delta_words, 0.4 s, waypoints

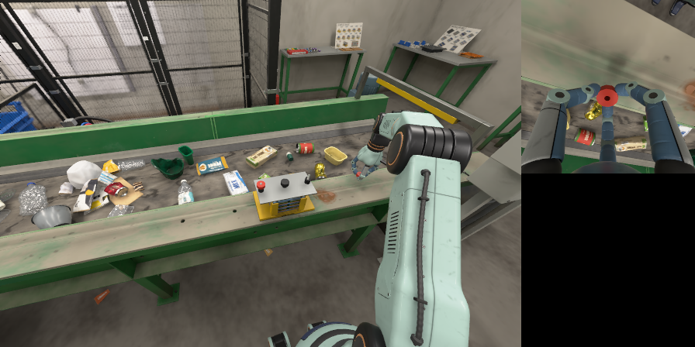R 443 599 585, -1 100 0, -100 -1 -7, 25, tips 0 -21 146, 18 10 145, -17 9 145. Base. Camera 639, 0 71 70, 100 0 0

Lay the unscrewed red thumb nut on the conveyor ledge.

R left 1 down 26 away 1 tipaway 0 close 15t500515494i482488490m517489490 B500500500
